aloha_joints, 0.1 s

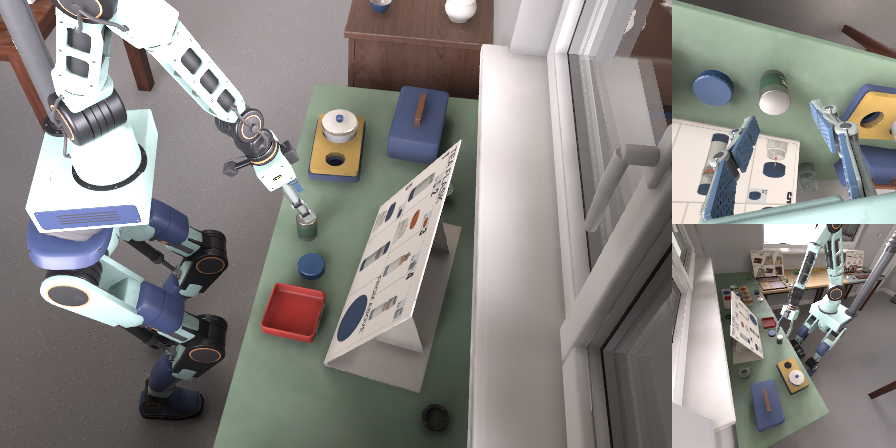R joints 53 22 40 142 -61 3 29, 414 -54 109, 36 9 -93, -24 97 0, 70. Torso joints 307. Base. Camera 400 -955 1152, 6 62 -78, 99 -10 0
[0.921, 0.384, 0.696, 2.483, -1.066, 0.052, 0.514, 0.51, 0.307, 0.000, 0.000, 0.000]

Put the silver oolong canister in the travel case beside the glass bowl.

[0.973, 0.393, 0.724, 2.485, -1.062, 0.061, 0.491, 0.51, 0.307, 0.000, 0.000, 0.000]
